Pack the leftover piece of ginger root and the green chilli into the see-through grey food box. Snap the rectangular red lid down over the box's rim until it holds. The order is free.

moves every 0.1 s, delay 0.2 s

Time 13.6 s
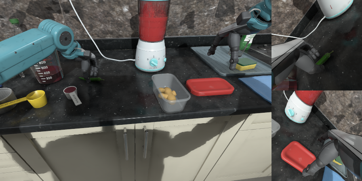C536 R575544361500600500489500599096t515484621i521606624m504610623e614517277 L454571375500600500480500402034t515477624i521429625m504429625e418533286

hold
Lt500497500i500502500m500502500
Lt500495500i500505500m500504500
hold
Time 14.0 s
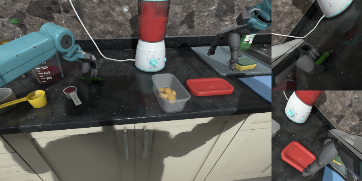C536 R575544361500600500489500599096t515484621i521606624m504610623e614517277 L454572375500600500480500402034t515477624i521429625m504429625e418534286

Lt500494500i500505500m500504500
Lt500494499i500505500m500504500
Lt500494499i500505500m500504500
Lt500494499i500505500m500504500
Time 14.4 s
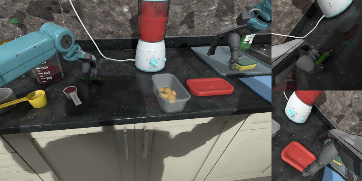C536 R575544361500600500489500599096t515484621i521606624m504610623e614517277 L454572375500600500480500402027t515475625i521434625m504433625e418534286

L500502500t500496500i500505500m500504500
Lt500497500i500506500m500504500
Lt500497500i500506499m500504500
Lt500501500i500501499m500505500
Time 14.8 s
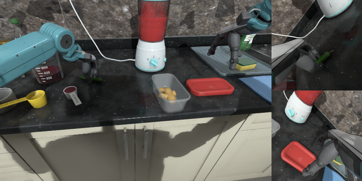C536 R575544361500600500489500599096t515484621i521606624m504610623e614517277 L454572375500600501480501402016t515469624i521438626m504438625e418534286

Lt501497499i500504499m500500499
Lt501492498i500506498m500500499
Lt501489497i499508498m500501499
hold
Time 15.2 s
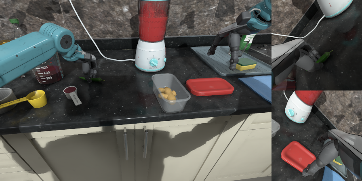C536 R575544361500600500489500599096t515484621i521606624m504610623e614517277 L454572375500600501480501402014t515469624i521440626m504441625e418534286

Li499508497m500503499
hold
L499501500
L499495500499500500500
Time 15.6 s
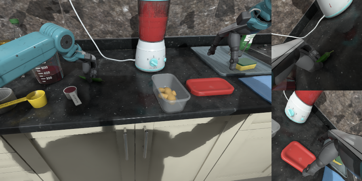C536 R575544361500600500489500599096t515484621i521606624m504610623e614517277 L455572375500600501480501402012t515467624i521441626m504440625e418534286

L499488500
L500480500e503487500
L501478500e504485500
L501486500
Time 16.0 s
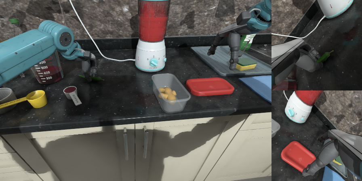C536 R575544360500600500489500599096t515484621i521607624m504610623e614517277 L454568375500600500480500402012t515467624i521441625m504440625e419531286

L500495499
hold
hold
L501487501
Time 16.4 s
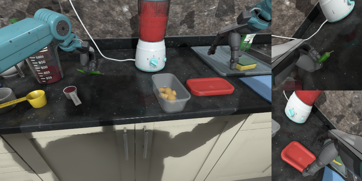C536 R575544360500600500489500599096t515484621i521607624m504610623e614517277 L454563374500600500479500402012t515467624i521441625m504440625e420528286

L503473500500502500500
L513466495501508499500
L525469489501515499500
L538480484501520499500
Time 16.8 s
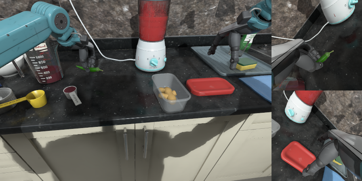C536 R575544360500600500489500599096t515484621i521607624m504610623e614517277 L455556374500600500477500403012t515467624i521441625m504440625e422524286

L547492481501522499500
L550499479501522498500
L551501479501522498500e511503503
L551501479501523498500e514502502
